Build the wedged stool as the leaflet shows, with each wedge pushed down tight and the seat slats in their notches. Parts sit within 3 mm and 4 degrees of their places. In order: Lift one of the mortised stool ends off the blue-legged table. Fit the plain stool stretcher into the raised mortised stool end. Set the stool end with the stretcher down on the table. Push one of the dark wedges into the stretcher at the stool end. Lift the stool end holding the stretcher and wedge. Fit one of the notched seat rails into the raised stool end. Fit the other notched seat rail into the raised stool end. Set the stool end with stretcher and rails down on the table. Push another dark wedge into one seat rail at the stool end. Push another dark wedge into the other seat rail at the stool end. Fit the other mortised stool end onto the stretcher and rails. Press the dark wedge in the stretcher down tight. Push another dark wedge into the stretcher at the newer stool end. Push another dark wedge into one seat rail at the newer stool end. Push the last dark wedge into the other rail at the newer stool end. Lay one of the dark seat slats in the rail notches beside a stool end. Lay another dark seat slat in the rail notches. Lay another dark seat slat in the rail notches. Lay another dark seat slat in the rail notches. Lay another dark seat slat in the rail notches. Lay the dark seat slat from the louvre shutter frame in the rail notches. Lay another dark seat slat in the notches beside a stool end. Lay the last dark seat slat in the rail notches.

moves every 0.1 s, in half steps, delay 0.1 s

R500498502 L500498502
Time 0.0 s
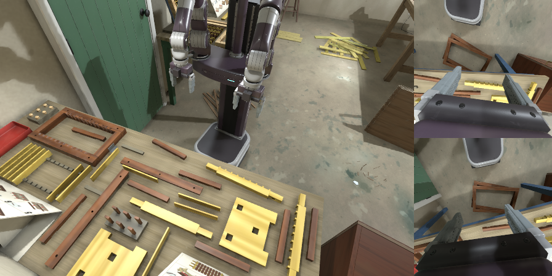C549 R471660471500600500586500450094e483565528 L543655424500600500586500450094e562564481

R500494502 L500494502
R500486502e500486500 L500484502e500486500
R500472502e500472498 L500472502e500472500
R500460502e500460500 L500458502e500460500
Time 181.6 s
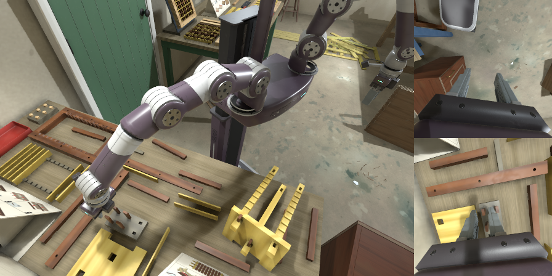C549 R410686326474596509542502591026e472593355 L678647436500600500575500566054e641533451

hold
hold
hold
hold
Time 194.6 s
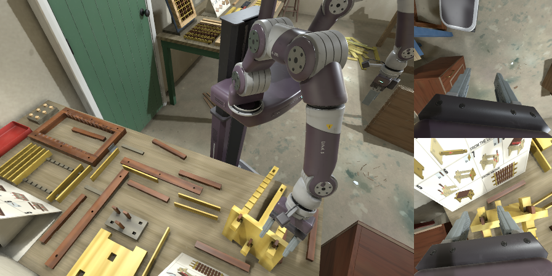C549 R547662294470589465427502569067e553554351 L678648436500600500575500566054e641533451

R414504507491564491500
R408514509489568491500
R409516511489568491500
R406516510489570491500
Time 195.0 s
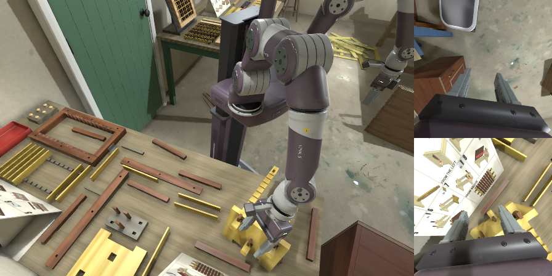C549 R529663295462589475465511593067e546554350 L678648436500600500575500566054e641533451

R406516510491572489500
R408516509491570489500
R410516509489570489500
R408516509489570489500
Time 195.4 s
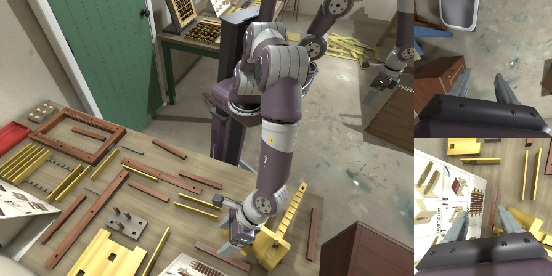C549 R510667297461591489516518597067e536558345 L678648436500600500575500566054e641533451

R408516509489570489500
R408516507489570489500
R408518505489570489500
R408518507489568489500
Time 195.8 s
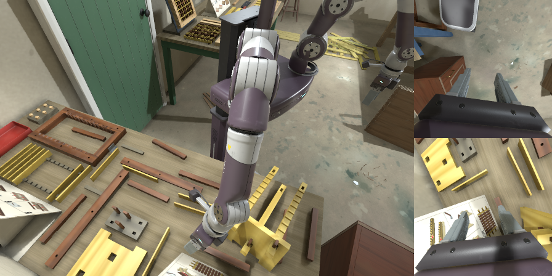C549 R491671299467594501563521574067e523563342 L678648436500600500575500566054e641533451

R408518509489568487500
R408514509489568487500
R410514507487568485500
R410522505485568485500
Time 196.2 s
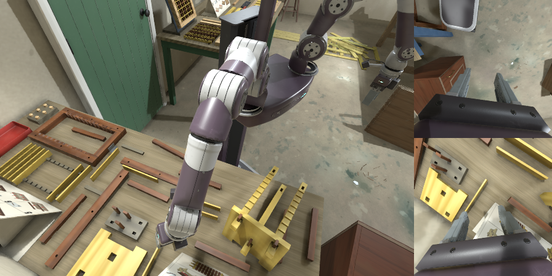C549 R472675300479597508593517532067e508570341 L678648436500600500575500566054e641533451

R408534505487568485500
R408554505487566485500
R412568505485560487500
R430574504487548489500
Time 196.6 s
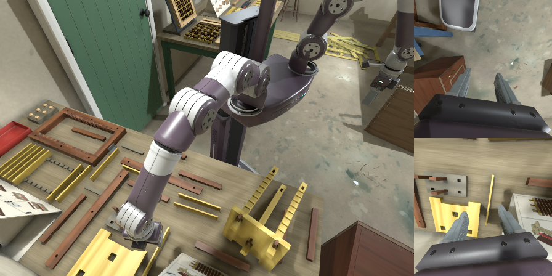C549 R453684301494600505598507483067e492583342 L678648436500600500575500566054e641533451

R454570500489534493500
R476554498494520496500
R490534499
R498516500
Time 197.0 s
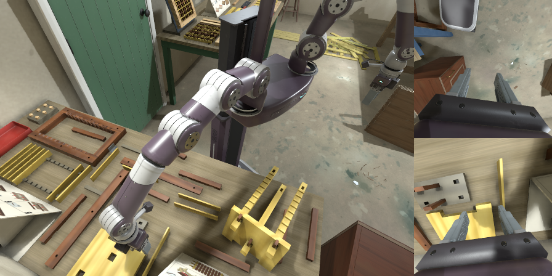C549 R444697301501600501592500461067e483602344 L678647436500600500575500566054e641533451

R500504500498500502500
R502498502e498490496
hold
hold
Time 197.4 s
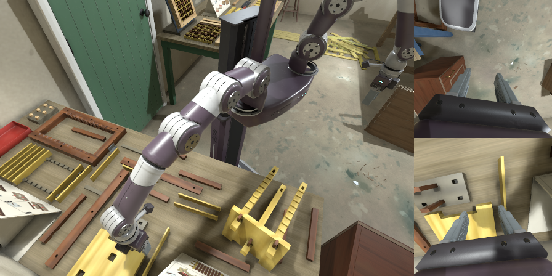C549 R444698301500600500592500461067e483604344 L678648436500600500575500566054e641533451

hold
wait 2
R504496502
hold
hold
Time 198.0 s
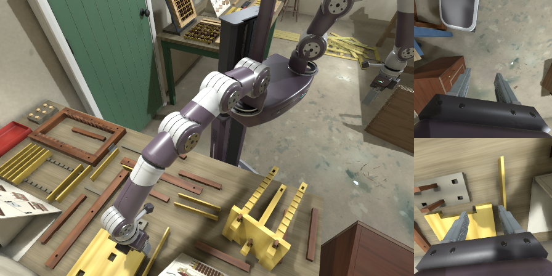C549 R444698301500600500592500461067e483603344 L678648436500600500575500566054e641533451

hold
R500508502
R500518502
R500530502
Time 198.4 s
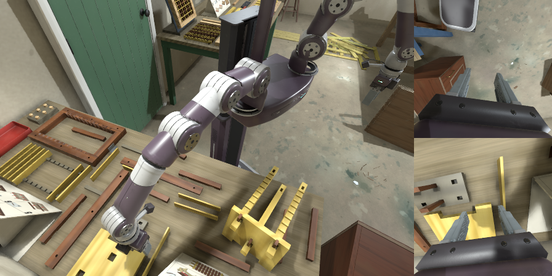C549 R444699301500600500592500461067e483603344 L678648436500600500575500566054e641533451

R500536500
R500536500
R500528500498500500500
R502524502
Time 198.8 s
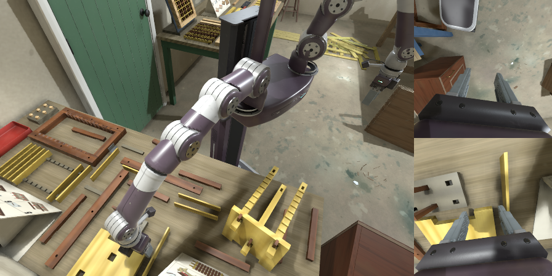C549 R444706301500600500592500461067e483612344 L678648436500600500575500566054e641533451

R502522502
R502518502
R500512502
hold
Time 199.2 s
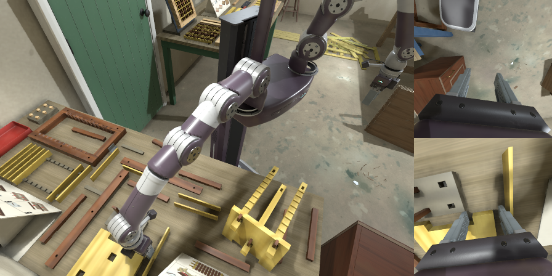C549 R444711301500600500592500461067e484618345 L678648436500600500575500566054e641533451

hold
hold
R502498502500500500460
R502498502500500500460
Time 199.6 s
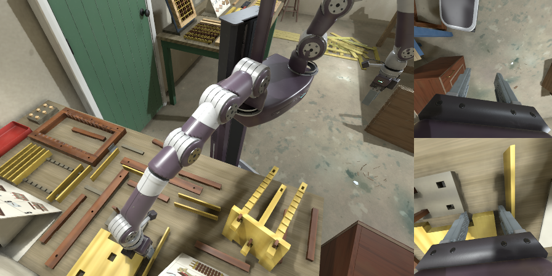C549 R444712301500600500592500461067e484619345 L678648436500600500575500566054e641533451

R500498500500500500460
R500498500500500500490
R500498502500500500490
R500498502500500500490
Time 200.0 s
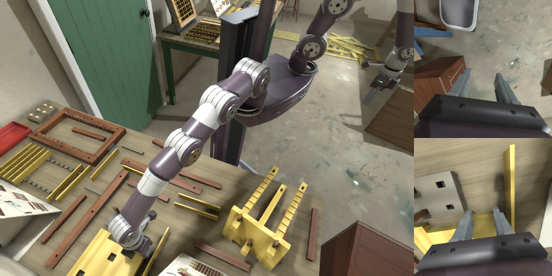C549 R444712301500600500592500461045e484619345 L678648436500600500575500566054e641533451

hold
hold
hold
hold
R502488502
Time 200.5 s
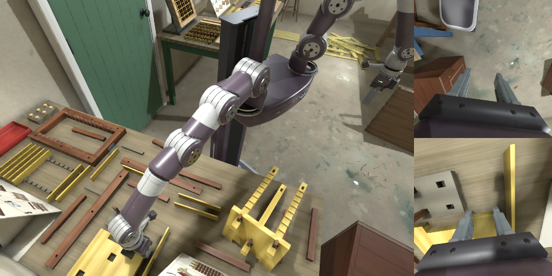C549 R444712301500600500592500461045e484620345 L678648436500600500575500566054e641533451

R502474502e495454492
R500450500e489424491
R500430502
R500420502
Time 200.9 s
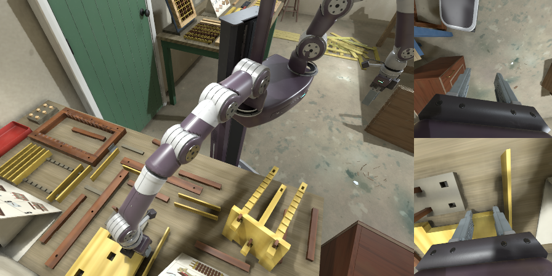C549 R445708301501600500592499461045e483612344 L678648436500600500575500566054e641534451

R500424502498498502500
R500428500
R498426500496500504500
R496408498493500507500
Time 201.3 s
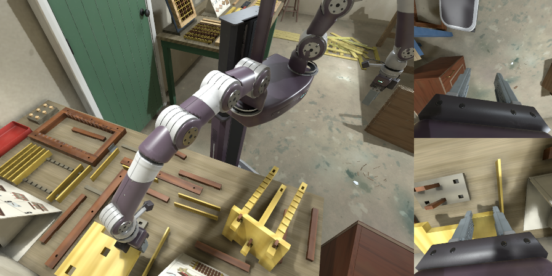C549 R445693301500600499592499462045e482595343 L678648436500600500575500566054e641533451

R494386498491500509500
R496370500489500511500
R500360500489500511500
R504356500489498511500
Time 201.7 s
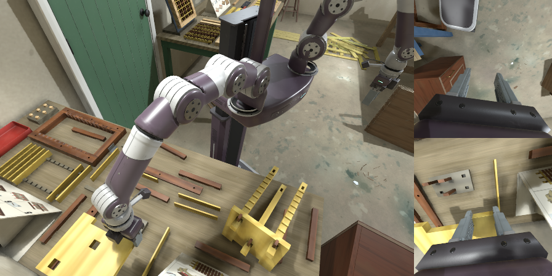C549 R444672300495600493592502461045e485575347 L678648436500600500575500566054e641533451

R508360503491494509500 L502498500
R519376511494484506500 L506492496498506498500
R532398522498474504500 L511484487498516494500
R551430534502462500500 L518470472497530486500
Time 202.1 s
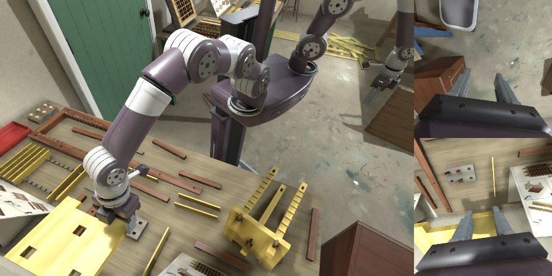C549 R446644301490598486594505466045e492554354 L678647436501600500576500565054e641533451

R566460543506452496500 L527460458494542480497
R574482546509448493500 L532462443494554476507
R576492548509446491500 L531472435494562472500
R578496548509444491500 L529486431494564470500
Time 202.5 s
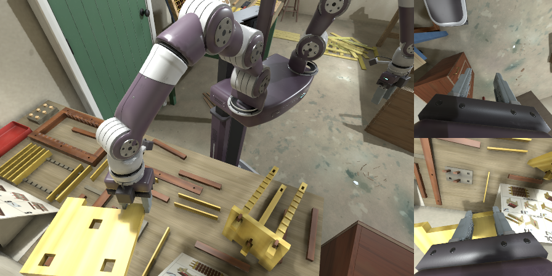C549 R458635309497599487600503498045e500543361 L683640427513599495591490540051e636530450

R580494548507446489500 L527494434496564470500
R580496550505446490500 L523498434497564468500
R578496552505446490500 L519498432499564466500
R578496552505446488500 L514494429501564464500
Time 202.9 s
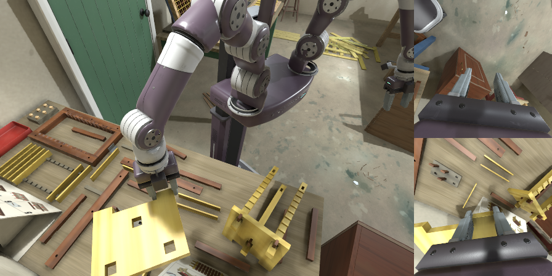C549 R475635318508599494592495538045e506537366 L688638412529594483595470496051e634531447

R576494550503446488500 L510492427501562464500
R568496545501452488500 L507490431499554466500
R562496543501458488500 L503488440499546468500e493512485
R561496541501458488500 L499486440499544466500e495506484
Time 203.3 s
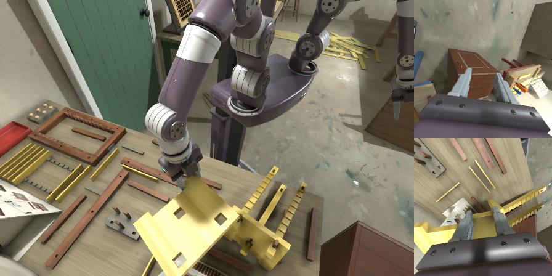C549 R490635328517599502570487570045e512533370 L691637398541586468575449457051e633533443

R570496547501454486500 L492484430501548462500
R578498552499448484500 L481480415499554458500
R580500552499446482500 L462474405491556461500
R578498552498446480500 L440474398485560469500
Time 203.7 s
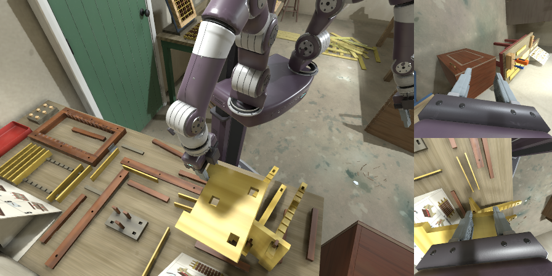C549 R505635337524597510541481589045e517530373 L689633382548574453540433437051e632535439

R578496552498448480500 L412476403481562483500
R580492552496448478500 L389484415480564498500
R581492554496448476500 L372494434483564509500
R581494554496448476500 L360502453489566517500
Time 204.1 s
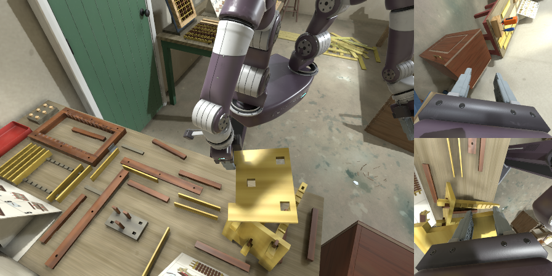C549 R521635347531593520501479598045e523528376 L672628362532560427501423437051e630536435

R581496554496450474500e522490504 L351508472494566521500e503500490
R580498552496450474500 L347512490500568522500
R574506548496454474500 L346516512504568520500
R563520541496462476500 L350518534508570519500
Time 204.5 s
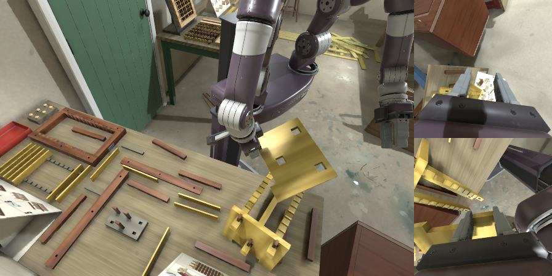C549 R538634357535588531461484591045e528527378 L643630355489558419483419444051e629537432

R545540531496474480500 L356518552510570519500
R528562522499484486500 L364518559507568517500
R513586511e495526458 L380522552503560514500e503518458
R502596504e487568417 L399526538499550512500e500528454
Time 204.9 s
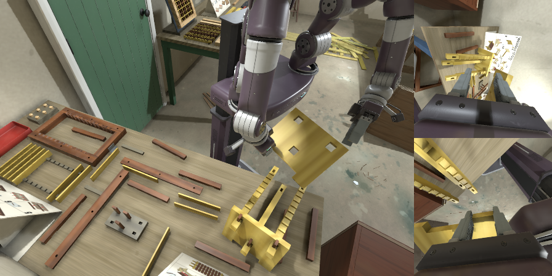C549 R548643364538585537441491580045e530531370 L613633364447559438466419452051e628538427

R498588502e483566415 L425528518497532510500e496532456
R498568500 L450522504496518506500
R500542500 L474514500
R500522504 L490506503
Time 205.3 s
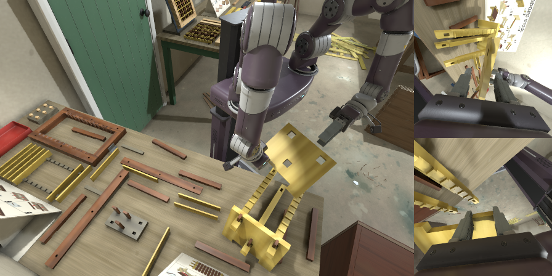C549 R549661364539584538441491580045e528545355 L596639367430554453460416462051e627543419

hold
hold
hold
hold
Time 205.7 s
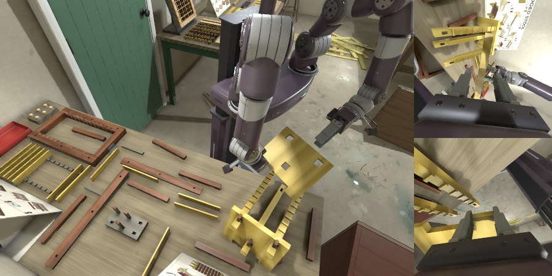C549 R549664364539584537441492580045e528547353 L595640368430554454460416463051e627544418

L492504503500500502500
L484508503
L478512500
L476516496498500502500
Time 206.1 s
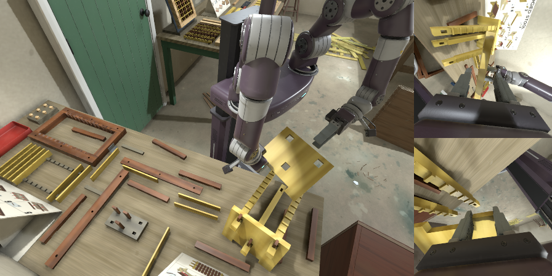C549 R549665364539584537441492580045e528547353 L594641367429553454461416463051e626545416

R500498502500500496500 L475516492
L475516490
L471520486
L467522483
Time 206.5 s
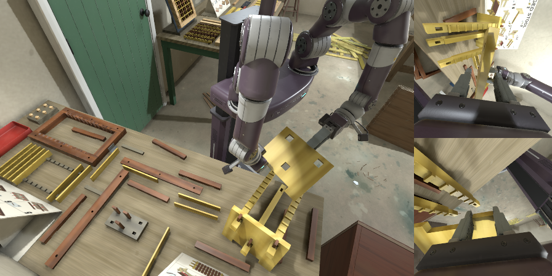C549 R549665364539584537441492580045e527548353 L588644365429552454462415463051e624549413

L471520484
L479516488
L487510493
L494504498
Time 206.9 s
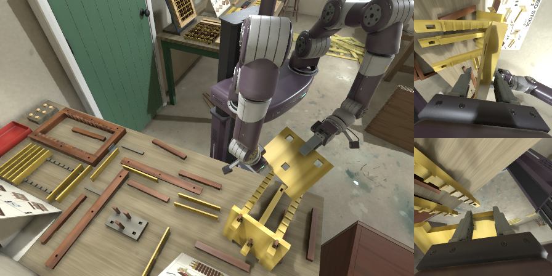C549 R548665364539584537441492580045e527548353 L582649361429552454462415463051e620553408

hold
hold
L500498504500500500460
L500498504500500500460
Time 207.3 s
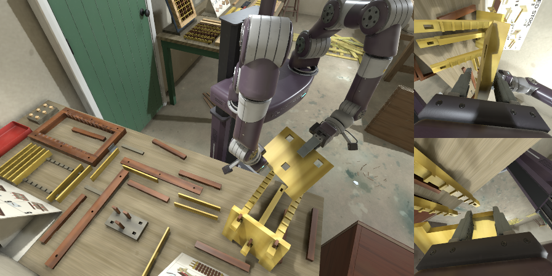C549 R549665364539584537441492580045e527548353 L581650361429552453462415463051e619553408

L500498502500500500460
L500498502500500500478
hold
R500496504498500498500
hold
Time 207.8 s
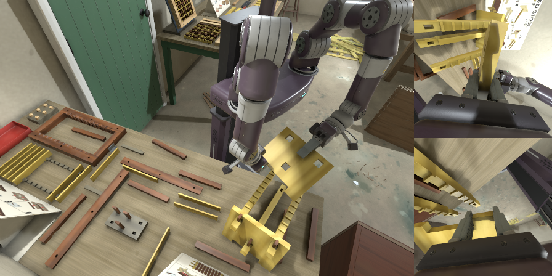C549 R549665364540584537441492580045e527548353 L581650361429552454462415463022e619553408

hold
hold
R500498502500498500523
hold
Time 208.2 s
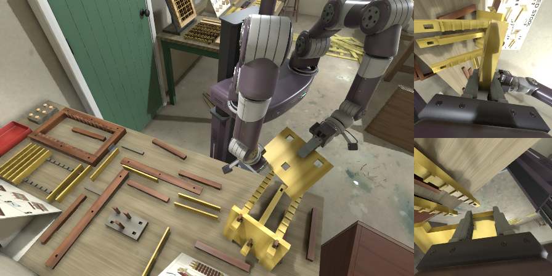C549 R549665364539584537441492580048e527548353 L581650361428552454462415463022e619553408

R500498502498500500500
hold
hold
hold
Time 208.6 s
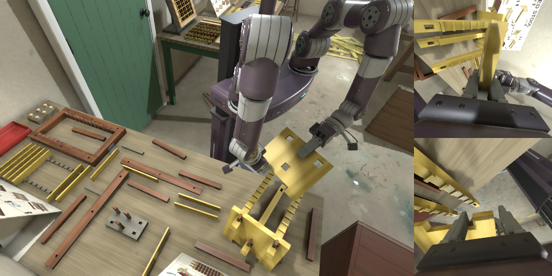C549 R549664364539584537441492580068e527547353 L581650361429553454461416463022e619553408

hold
R498490498
R494482494
R489468489
R486460481500502502482
